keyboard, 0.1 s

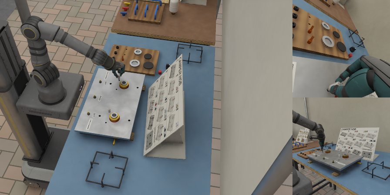R -109 1151 1142, 0 100 -1, 81 0 58, 1, tips 15 30 104, 13 49 105, 5 38 53. Base. Camera 1229, 2 76 65, 100 -3 0

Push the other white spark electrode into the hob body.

> f1 x1
